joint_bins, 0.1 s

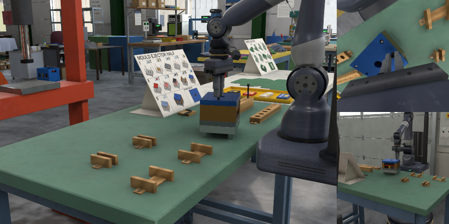R joints -6 7 114 -1 59 -165, 346 26 1014, 0 -1 -100, 15 99 -1, 12. Torso joints 513. Base. Camera -176 1190 1252, 52 -82 -23, -85 -53 -1

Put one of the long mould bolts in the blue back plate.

128 128 129 128 127 128 1 128 128 128 128
